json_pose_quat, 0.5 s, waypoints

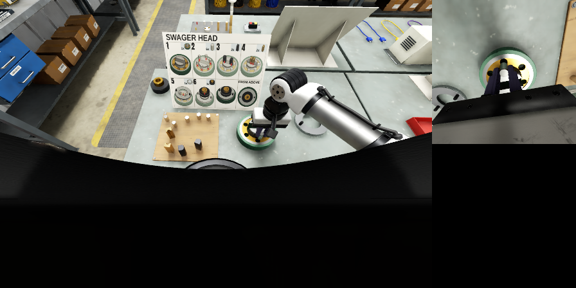R 519 -175 82, 0 0 -100, 3 100 0, 18. Base. Head 0 63. Camera 233 0 556, 45 0 -89, 0 -100 0
{"arm": {"position": [0.519, -0.175, 0.082], "rotation": [0.000, -0.017, -1.000, -0.002], "gripper": 0.018}, "base": [0.000, 0.000, 0.000], "head": [-0.001, 1.099]}

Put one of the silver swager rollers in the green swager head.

{"arm": {"position": [0.519, -0.177, 0.061], "rotation": [0.000, -0.017, -1.000, 0.000], "gripper": 0.013}}
